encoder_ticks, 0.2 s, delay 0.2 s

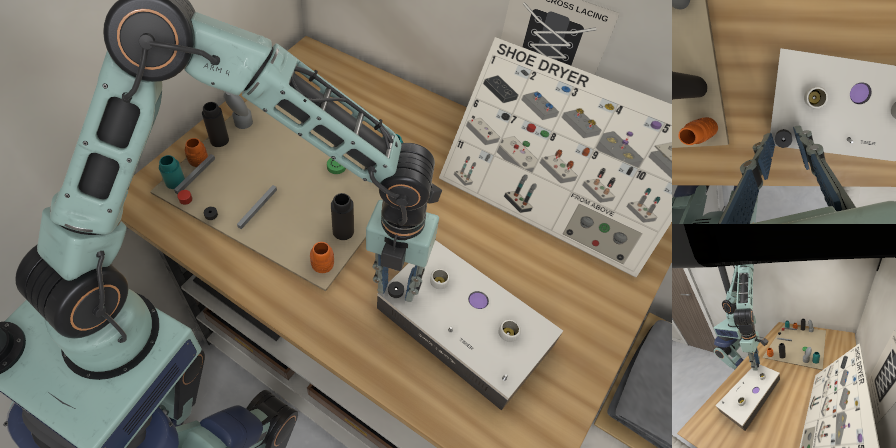R joints 10 34 -46 109 31 51 98, 352 -332 885, 0 0 -100, 17 -99 0, 36. Torso joints 305. Base. Camera -115 -528 1746, 49 33 -81, 52 -86 -4
2160,2438,1523,3283,2406,2624,3168,36,305,0,0,2048

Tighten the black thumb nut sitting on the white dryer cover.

2259,2393,1659,3284,2302,2590,2678,36,305,0,0,2048
